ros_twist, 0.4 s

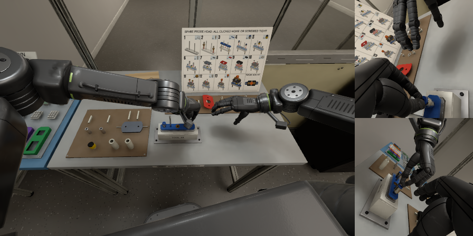R 389 -261 115, 16 39 -91, 36 83 42, 81, tips 13 -10 103, 18 89 104, 3 90 105, -11 90 102, -24 88 86. L 416 -139 105, 0 0 -100, -50 87 0, 0, tips 13 -33 105, 14 -43 105, 6 -36 62, -8 -34 56, -18 -32 50. Base. Head -13 53. Camera 125 -19 536, 58 -13 -80, -23 -97 0

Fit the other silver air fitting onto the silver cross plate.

right_twist: {linear: {x: -0.001, y: 0.000, z: 0.000}, angular: {x: 0.00, y: 0.00, z: 0.00}}
right_gripper: {position: 0.081}
right_thumb: {thumb_x: 0.000, thumb_y: 0.000, thumb_z: 0.000}
right_index: {index_x: 0.000, index_y: 0.000, index_z: 0.000}
right_middle: {middle_x: 0.000, middle_y: 0.000, middle_z: 0.000}
right_ring: {ring_x: 0.000, ring_y: 0.000, ring_z: 0.000}
right_little: {little_x: 0.000, little_y: 0.000, little_z: 0.000}
left_twist: {linear: {x: -0.002, y: -0.001, z: -0.027}, angular: {x: 0.00, y: 0.00, z: 0.00}}
left_gripper: {position: 0.000}
left_thumb: {thumb_x: 0.002, thumb_y: -0.024, thumb_z: -0.009}
left_index: {index_x: 0.003, index_y: 0.024, index_z: -0.009}
left_middle: {middle_x: 0.000, middle_y: 0.000, middle_z: -0.007}
left_ring: {ring_x: 0.000, ring_y: 0.000, ring_z: -0.003}
left_little: {little_x: 0.001, little_y: -0.001, little_z: -0.003}
cmd_vel: {linear: {x: 0.000, y: 0.000}, angular: {z: 0.000}}
head: {pan: 0.00, tilt: 0.00}
